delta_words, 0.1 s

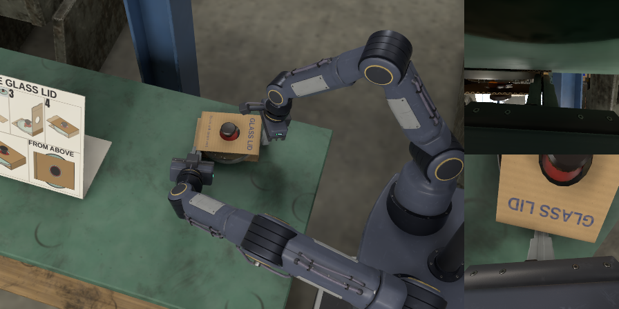R 75 1376 907, -17 99 -4, -21 0 98, 0. L -117 1374 868, 7 42 90, -99 -5 10, 2. Camera 1394, -1 85 53, 100 1 0

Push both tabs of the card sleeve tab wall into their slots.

R right 6 up 7 near 1 open 1 L right 1 down 2 away 1 tipaway 0 close 1
